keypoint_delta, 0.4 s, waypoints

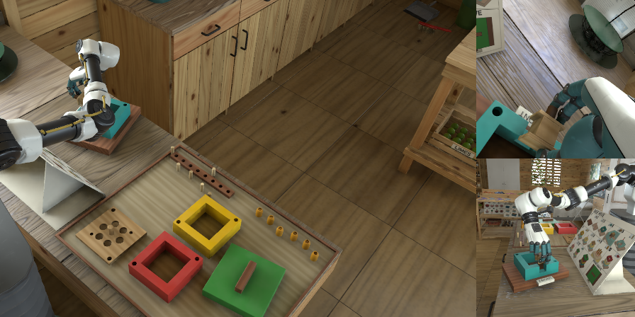R -442 1168 1374, 1 100 0, -96 1 28, 42, tips 15 13 124, 23 80 125, 6 59 126, -10 43 56, -22 42 51. Base. Camera 1288, 7 72 69, 100 -10 0

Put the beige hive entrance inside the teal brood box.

R497510500487499505515499497t500520497i499493500m499489495r500499500l501500500 B500500500
